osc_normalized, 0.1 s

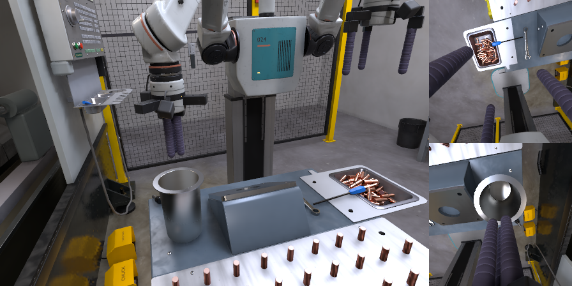R 575 -474 916, 0 0 -100, 62 -78 0, 8. L 591 9 1060, 0 0 -100, 0 -100 0, 116. Camera 1092 -512 1137, -90 23 -38, 26 96 -5

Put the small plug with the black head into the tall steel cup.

[-0.057, 0.000, -0.011, 0.000, 0.001, 0.025, 0.66, 0.000, 0.000, 0.000, 0.000, 0.000, 0.000, -1.00]
